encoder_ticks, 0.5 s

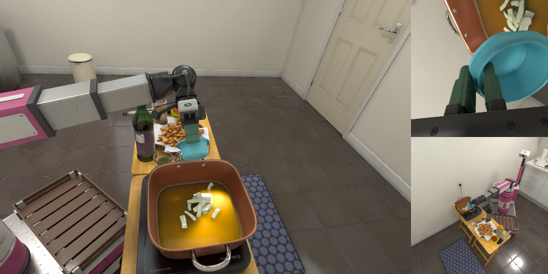R joints 34 99 116 116 -52 -99 7, 485 -538 261, -48 -62 -62, 53 36 -77, 14. Camera 90 -828 654, 67 42 -61, 58 -81 8
2433,3170,116,116,1454,925,2127,14

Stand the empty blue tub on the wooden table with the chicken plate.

2354,3195,139,139,1691,885,2307,0
